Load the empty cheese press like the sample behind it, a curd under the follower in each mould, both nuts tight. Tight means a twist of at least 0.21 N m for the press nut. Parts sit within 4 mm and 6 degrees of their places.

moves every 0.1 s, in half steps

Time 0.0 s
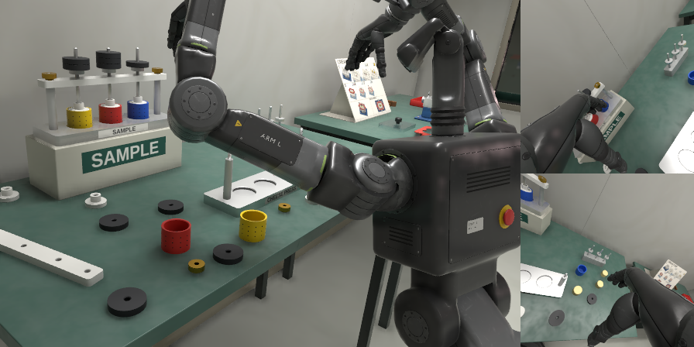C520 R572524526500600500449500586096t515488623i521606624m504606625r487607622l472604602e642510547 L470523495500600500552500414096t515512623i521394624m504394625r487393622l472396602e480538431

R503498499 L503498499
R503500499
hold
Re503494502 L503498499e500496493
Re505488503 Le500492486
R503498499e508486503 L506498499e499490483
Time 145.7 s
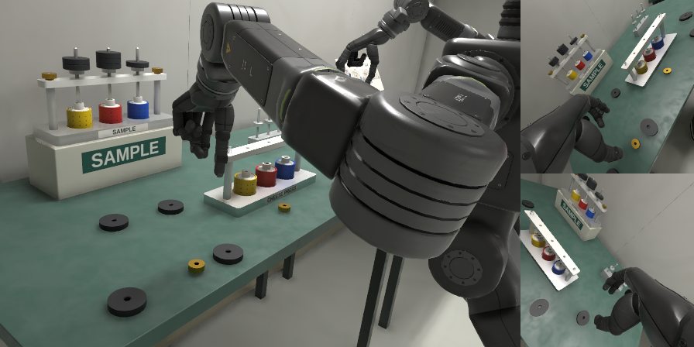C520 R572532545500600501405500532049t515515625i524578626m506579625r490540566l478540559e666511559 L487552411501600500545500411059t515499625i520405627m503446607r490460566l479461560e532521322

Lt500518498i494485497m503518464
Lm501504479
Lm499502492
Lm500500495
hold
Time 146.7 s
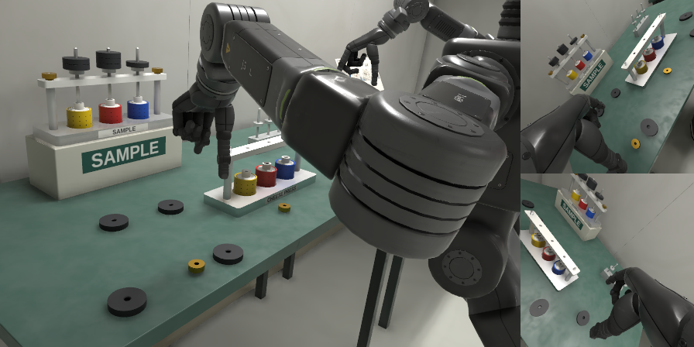C520 R572532545500600501405500532065t515494625i520601626m504546591r490540566l478540559e666511559 L487552411501600500545500411072t515512623i516394624m506456574r490460566l479461560e532521322

Rm500493479
Rm501498492
Rm501500495
Rt500505501i500498500 Lt500493502i500501501
R496502495t500511501i499493502 L499502502t500488502i500507502
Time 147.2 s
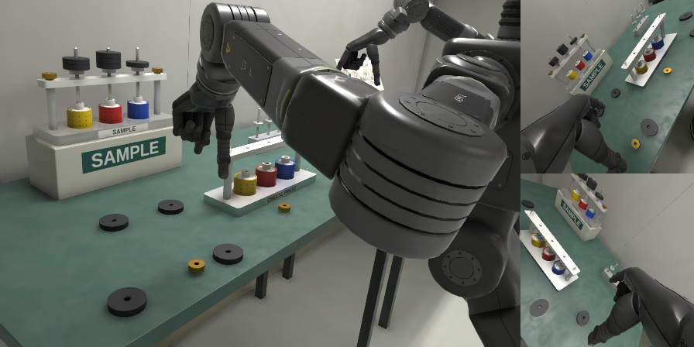C520 R572532545500600501405500532067t515491624i515604624m506543575r490540566l478540559e666511559 L487553411501600501545500411068t515509624i516396624m506456574r490460566l479461560e532521322

R493504486500498500500t500515501i500488502 L500504500t500484501i500511501
R484508473500496500500t500512500i500485501 L498508499t500488500i500514501
R477512459500494500500t500511500i500488500 L498512499500502500500t500491500i500512500
R467516441500492500500t500513500i500491500 L497518498t500490500i500512500
R461520425500490500500t500507500i500489500 L496524500t500493500i500512500
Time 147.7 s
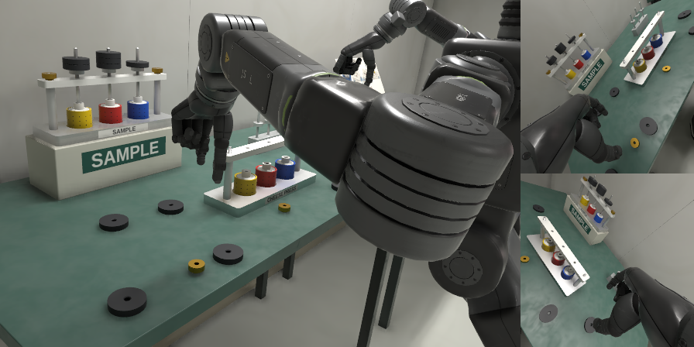C520 R566536534500600501404500527037t515512625i515585626m506543575r490540566l478540559e659510561 L487556410501600500544500410039t515490625i516416625m506456574r490460566l479461560e533521321

R456522417500490500500t500505500i500490500 L494530498500502500500i500510500
R453522417498490499500t500503500i500497500e416484508 L494534498t500497500i500505500
R453524417498488499500i500497500 L495538497500502500500
R456524417499488502500t500503500 L498540496500504500500t500497500
R459524416499488502500i500494499m500500499r500500499 L496542495t500497500
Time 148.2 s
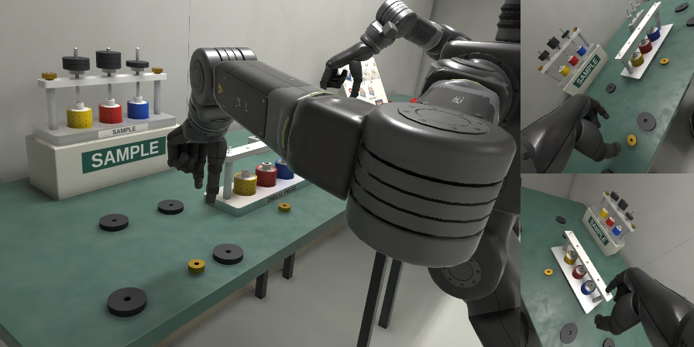C520 R554542511500600501401500517029t515516624i515577626m506543575r490540566l478540559e636507562 L485566409501600501542500409031t515485625i516423626m506456574r490460566l479461560e534522321

R459526416499488502500i500499500r500500501 L496546495500504500500t500495499i500507499m500500499l500500499
R458526418500490500500i500501500r500500501 L495548497t500499500i500501500m500500499l500501500
R456526417498490499500 L498548499499504502500t500499500m499500500
R458526418497490501500m500500501 L500546500m500500501
R457530420499488502500e410504463 L500544500
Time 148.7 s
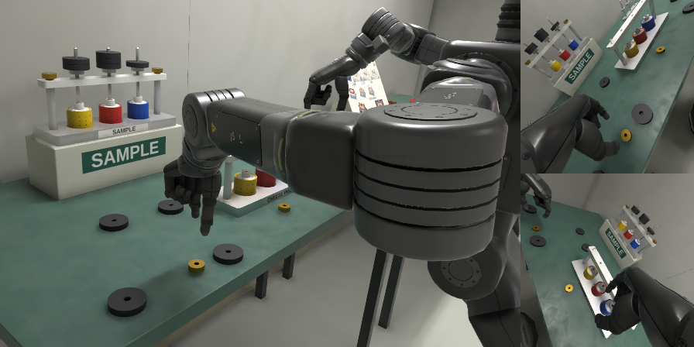C520 R543548491500600500400500508028t515517624i515577626m506543574r490540567l478540559e610507557 L484578408500600500539500408028t515483624i516424625m506456574r490460566l479461560e534521321

R459544431499490502500r500500499 L500540500500500500500
R458558440499492502500 L500538500
R462574456500494500500 L499536502
R461582475 L501532503
R466590490 L501530503
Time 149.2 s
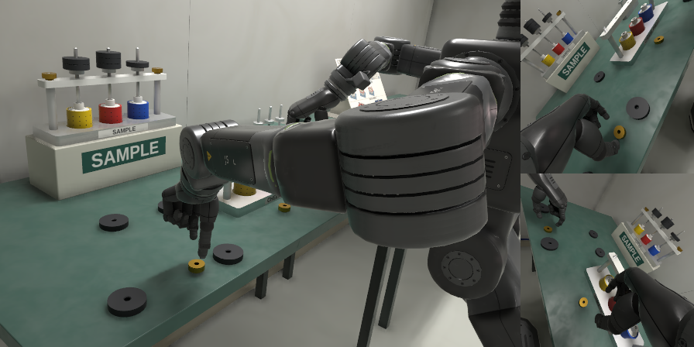C520 R531567476501600500400501502028t515517624i515577626m506543575r490540566l478540559e592516548 L484589408501600500539500408028t515483624i516424625m506456575r490460566l479461560e532520322

R473592497e484556487 L502528501
R478590500499500502500e490552489 L502522501e496506502
R483584501e493552488 L502520501
R488576500e495548490 L502516501
R493562500 L502516501
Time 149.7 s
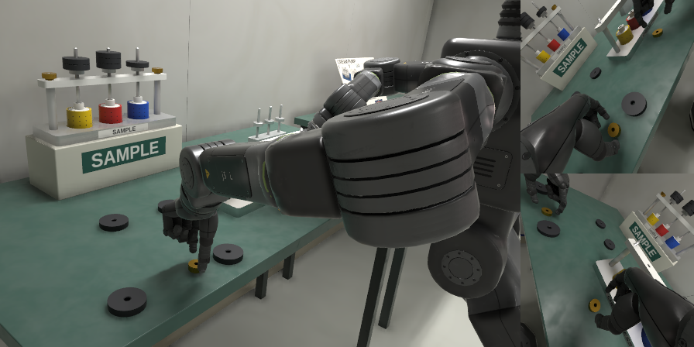C520 R526588476501600500400501502028t515517624i515577626m506543575r490540566l478540559e589530545 L484595408500600500539500408028t515483624i516424625m506456575r490460566l479461560e530521323

R497550501 L501512503
R501540503 L501508503
R501530503 L502506501
R502520501 L503504502
R503510499 L503502502
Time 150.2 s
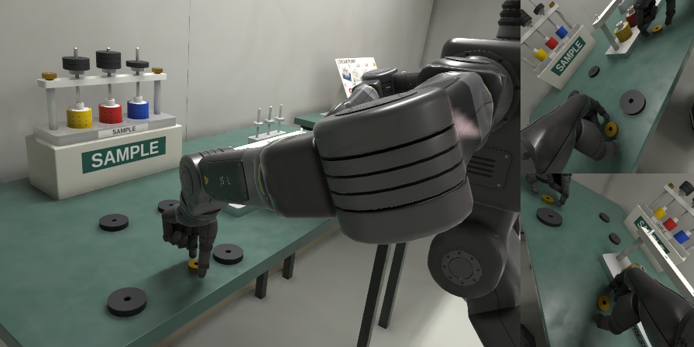C520 R526599476500600500400500502028t515517624i515577626m506543575r490540566l478540559e590536543 L484598408500600500539500408028t515483624i516424625m506456575r490460566l479461560e529520323

hold
hold
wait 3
R501498506
R503500507
L503496502
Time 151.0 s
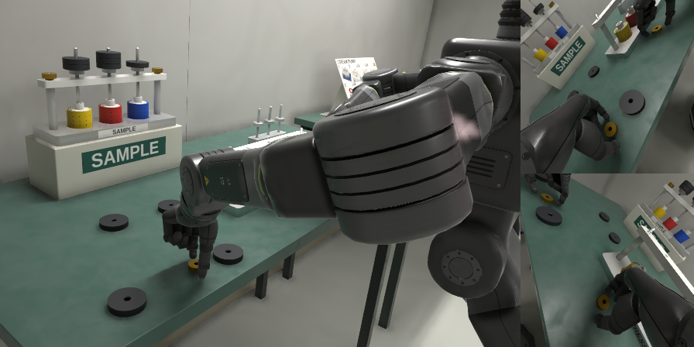C520 R526599476500600500400500502028t515517624i515577626m506543575r490540566l478540559e590537544 L484598408500600500539500408028t515483624i516424625m506456575r490460566l479461560e529520323

hold
L502498501
hold
R500498500 L500500500
R499498497 L502504501
L502506501
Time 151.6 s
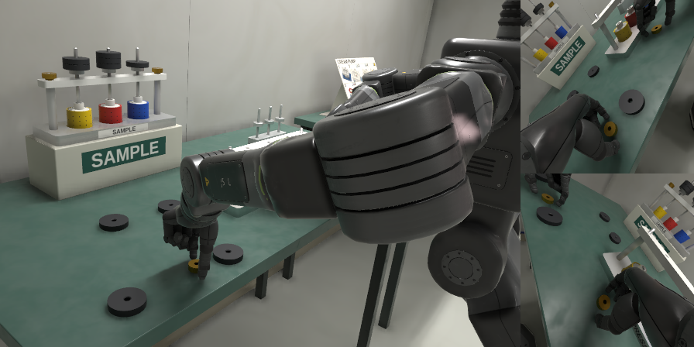C520 R526599476500600500400500502028t515517624i515577626m506543575r490540566l478540559e590537544 L484598408500600500539500408028t515483624i516424625m506456575r490460566l479461560e529520323

hold
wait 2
R502498501t500505500i500495500 Lt500494500i500505500
hold
Rt500505500i500495500 Li500505500
Rt500504500i500495500 Lt499496500i499505500
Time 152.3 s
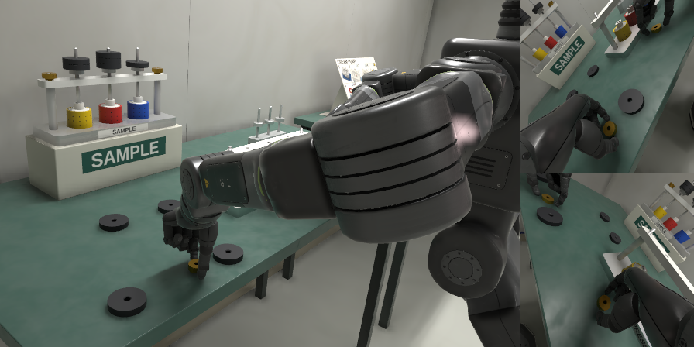C520 R526599476500600500400500502022t515521625i515573626m506543575r490540566l478540559e590537543 L484599408500600500539500408021t515478625i516428626m506456575r490460566l479461560e529520324

Rt500504500i500495500 Lt499496500i499505500
Rt500504500i500494500 Lt500496500i500505500
Rt500505500i500494500 Lt500495500i500506500
Rt500505500i500494500 Lt500495500i500506500
Rt500501499i500498499 Lt500498499i500503499
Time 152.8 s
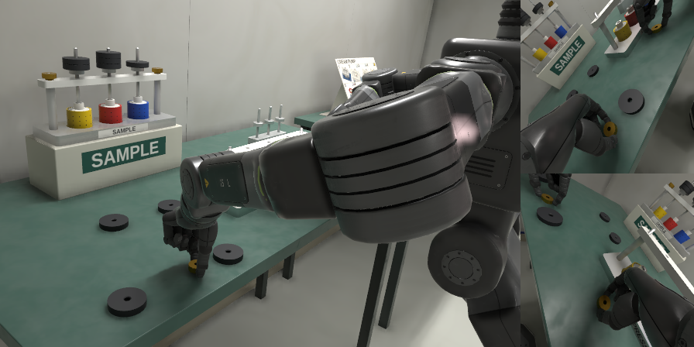C520 R526599476500600500400500502013t515527625i515566626m506543575r490540566l478540559e590537543 L484599408500600500539500408013t515473625i515434626m506456575r490460566l479461560e529520324

Rt500505498i500493498m500500499 Lt501493498i501508497m500500498r500500499l500499499
Rt501511497i502489497m500500497r500500497l500500497 Lt501488497i502512496m500500497r500500497l501500497
Rt501514496i502487496l501500497 Lt501486496i502513496l501500497
Rm500500497r500500497 Lt501486496m500500497r500500497l501500497
Rt501513497m500500497r500500497l501501498 Lm500500497r500500497l500500497
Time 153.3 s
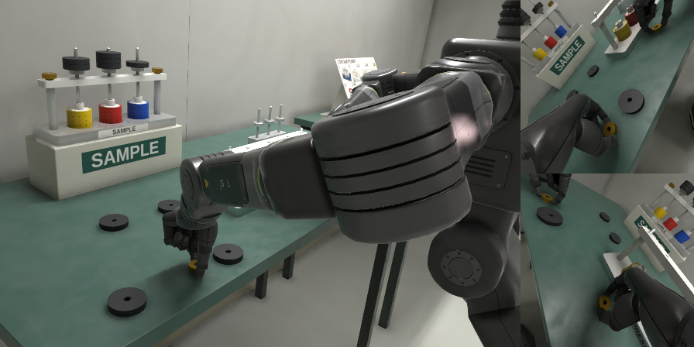C520 R526599476500600500400500502012t515527624i516564625m506543572r490540563l479540557e590537543 L484599408500600500539500408012t515472624i515436625m506456572r490460563l479461557e529520324

Rm500500497l500500498 Lm500500497
Rm500500497r500500497l500500498 Lm500500497r500500497l500500498
Rm500500497r500500497l500500498 Lm500500497r500499497l500499498
hold
Rm500500497r500501497l500501498 Lm500500497r500499498l500499498
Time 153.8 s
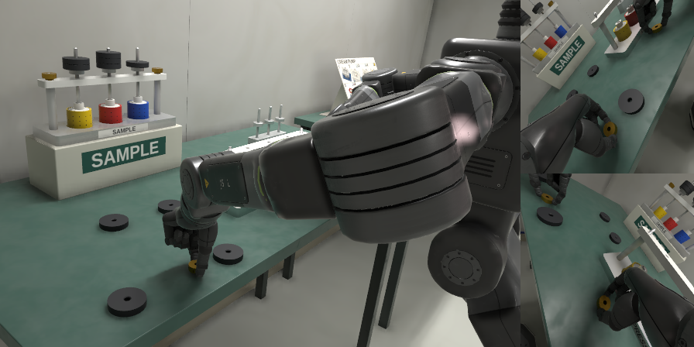C520 R526599476500600500400500502012t515527624i516564625m506544567r490540559l479540554e590537543 L484599408500600500539500408012t515472624i515435625m507456567r490460558l479460553e529520324

R502494501
R500486500m500500497l500501498 Lm500500497r500499498l500499499
R502470501
R506452499m500501498r499501499l500501499e493468503
R506438499e494456506 Lm500499499r499498499l500499499
